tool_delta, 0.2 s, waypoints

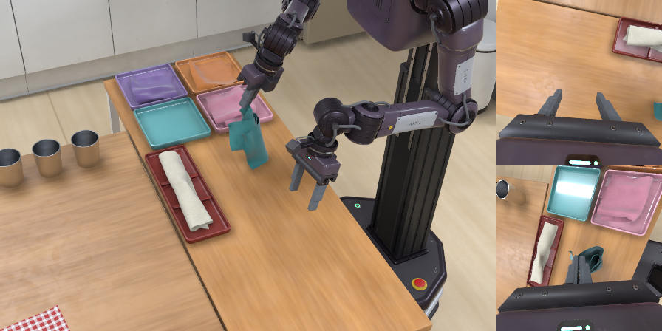R 23 1163 1536, -38 93 2, 67 26 69, 2. L 157 1194 1232, -22 96 -18, -51 4 86, 66. Base. Camera 1339, 2 67 74, 100 -3 0

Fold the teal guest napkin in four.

R505490483507506485498 L500500500 B500500500
